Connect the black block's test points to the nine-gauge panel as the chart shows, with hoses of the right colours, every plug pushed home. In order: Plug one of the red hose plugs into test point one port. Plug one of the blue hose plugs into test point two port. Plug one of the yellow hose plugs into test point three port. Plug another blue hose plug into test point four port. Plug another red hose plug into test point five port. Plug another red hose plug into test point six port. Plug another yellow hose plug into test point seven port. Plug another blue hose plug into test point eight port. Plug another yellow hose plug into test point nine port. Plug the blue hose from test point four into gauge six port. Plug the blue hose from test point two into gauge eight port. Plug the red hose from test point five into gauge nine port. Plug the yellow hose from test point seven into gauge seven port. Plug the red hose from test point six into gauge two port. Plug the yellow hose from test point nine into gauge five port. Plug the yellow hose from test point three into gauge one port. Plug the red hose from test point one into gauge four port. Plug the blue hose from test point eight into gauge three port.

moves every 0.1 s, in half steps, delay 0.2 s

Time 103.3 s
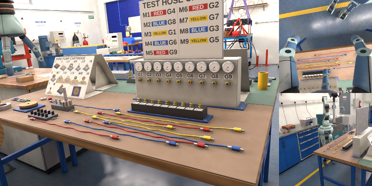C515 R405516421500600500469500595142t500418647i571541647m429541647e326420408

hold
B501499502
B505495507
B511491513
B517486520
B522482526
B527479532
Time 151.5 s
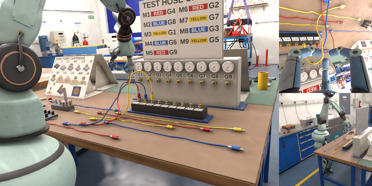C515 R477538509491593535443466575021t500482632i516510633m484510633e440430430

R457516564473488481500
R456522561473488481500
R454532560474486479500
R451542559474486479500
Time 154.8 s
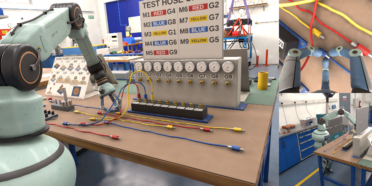C515 R461593531535591478424541550017t500482631i514508633m486508633e432478481

Rt500503501i495497499m505497499
Rm501499499
Rt500499501i499499499m502499498
Rt500502499i495497496m506497495
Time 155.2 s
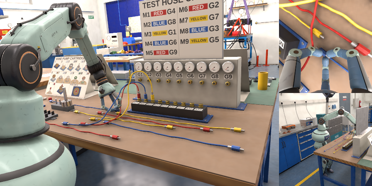C515 R461593531535591478424541550011t500483631i510506633m489506634e432478481

Rt500505499i491495494m509495494
Rt500506498i490495493m511495493
hold
hold
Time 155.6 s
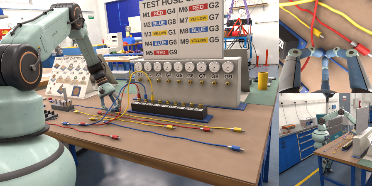C515 R461593532535591478424541550010t500484630i510505633m489505633e432478481

hold
hold
hold
R502498496
R501486498
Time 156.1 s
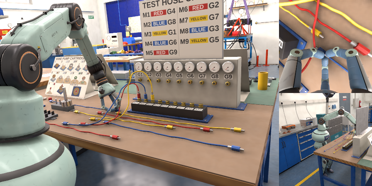C515 R461594532535591478424541550007t500488627i510504632m490504632e432479481

R500472500
R500462500t500502501i489496493m511496493
R500458500
R499460502
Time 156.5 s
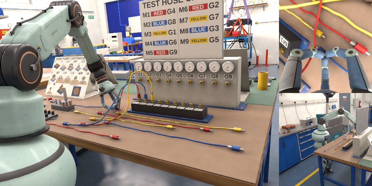C515 R461588531534591478424541550006t500488629i510503633m490504632e432475480

R499472502i488496492
R500490500t500503499m511495492
hold
hold
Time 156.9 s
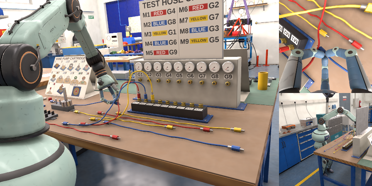C515 R461583531534591478424541550006t500488629i510503633m490504633e432471478

Ri488497492m512496492
hold
hold
hold
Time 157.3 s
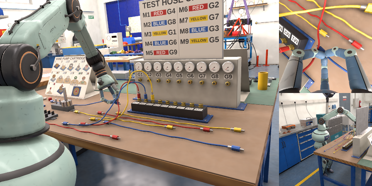C515 R461583532534591478424541550003t500490628i510501633m490502633e432471478

R500496500t500501500
R503474499502502501500
R503448497503502503500
R505424494507504508500
R509408491513508510500
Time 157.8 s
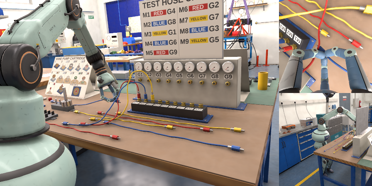C515 R461577531533592478424540551003t500491628i510501633m490501633e432467476

R515400487516512512500
R520400485517512515500
R533402480519514516500
R548412472519514516500
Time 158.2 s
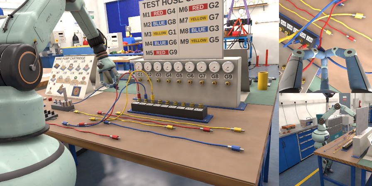C515 R464556529524596488425526561003t500491628i510501633m490501633e435451463

R564426461520514518500
R574440455522516519500
R583456450525516518500
R587472445525516518500
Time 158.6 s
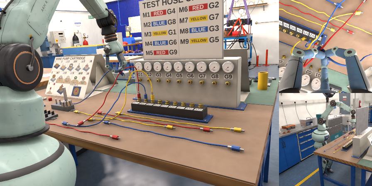C515 R476540522510599502430506571003t500491628i510501633m490501633e440440448

R590484443524516520500
R591490441524516520500
R590492438525518518500
R588492439525518518500
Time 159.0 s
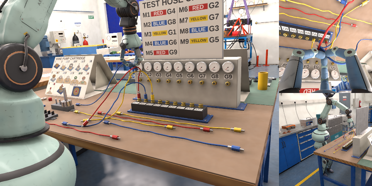C515 R495535510497598520440482578003t500491629i510501633m490501633e448435437

R589492442525516518500
R590496445525516518500
R591504447525516518500
R586514456523516517500
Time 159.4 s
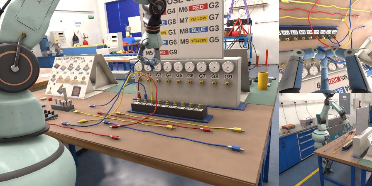C515 R515533498488591539455460579003t500491628i510501633m490501633e458437430

R553538489521514516500
R514562526521514516500
R483572552520514514500
R468568560518512513500
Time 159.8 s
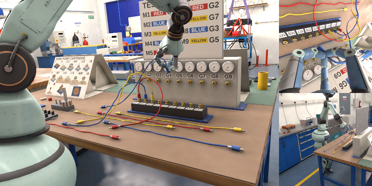C515 R526541495482581555470442575003t500491628i510501633m490501633e471445429

R468560551515510511500
R473556540512508508500
R480550533510506507500
R486548531508504506500
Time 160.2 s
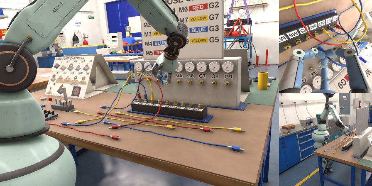C515 R520554507480573566481431570003t500491628i510501633m490501633e475452435

R488546525505502503500
R491544520502502501500
R494526513
hold
